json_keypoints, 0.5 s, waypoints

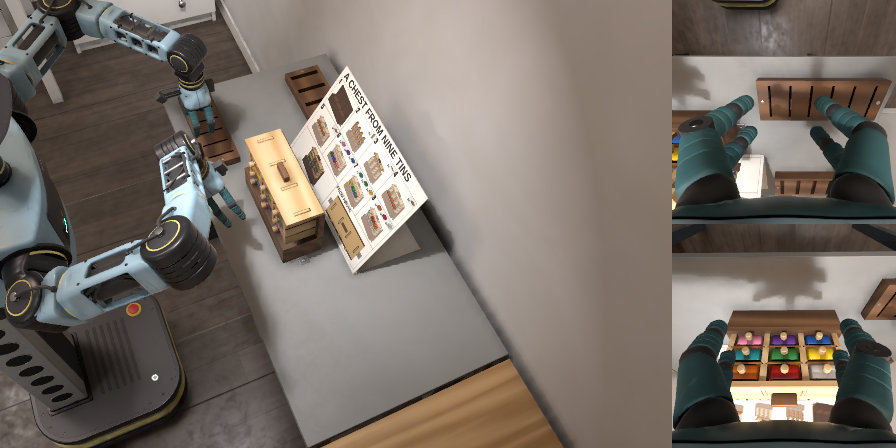R 451 -25 173, 37 0 -93, -1 100 0, 112, tips 19 -64 132, 19 64 132, -19 63 132, -19 -64 132. L 472 230 151, 0 0 -100, 0 100 0, 59, tips 19 38 131, 19 -38 131, -19 -38 131, -19 38 131. Base. Camera 282 -779 1352, 27 43 -86, 91 -41 8
{"right": {"points": [407.4, -24.9, 285.2, 451.9, -90.4, 173.5, 450.7, 41.2, 173.4], "thumb": [18.6, -64.1, 131.6], "index": [18.6, 63.7, 131.8], "middle": [-18.6, 63.3, 131.6], "ring": [-18.6, -63.8, 131.6]}, "left": {"points": [471.8, 229.9, 271.3, 472.2, 269.3, 151.2, 472.1, 190.1, 151.4], "thumb": [18.6, 37.8, 130.8], "index": [18.6, -37.5, 131.1], "middle": [-18.6, -37.9, 131.0], "ring": [-18.6, 37.7, 131.2]}, "base": [0.0, 0.0, 0.000]}

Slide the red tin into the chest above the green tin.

{"right": {"points": [403.9, -23.9, 289.1, 445.9, -89.8, 176.7, 444.8, 41.9, 176.3], "thumb": [18.6, -65.4, 131.2], "index": [18.6, 66.4, 131.5], "middle": [-18.6, 66.0, 131.2], "ring": [-18.6, -66.3, 131.3]}, "left": {"points": [472.1, 229.9, 271.3, 472.5, 269.4, 151.2, 472.5, 190.2, 151.3], "thumb": [18.7, 37.6, 130.8], "index": [18.6, -37.9, 131.1], "middle": [-18.6, -38.3, 131.0]}}
